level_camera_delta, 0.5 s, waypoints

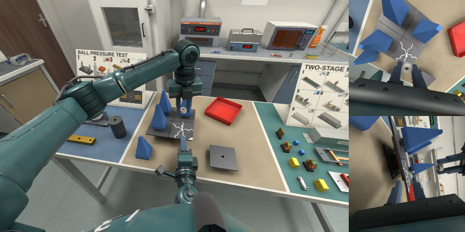R 34 456 344, -1 6 100, 1 -100 6, 28. L 34 343 417, 0 100 1, 99 0 17, 26. Base. Camera 516, 0 67 74, 100 0 0

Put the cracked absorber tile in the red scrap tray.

R500502533499500500500 L500500500500500500495
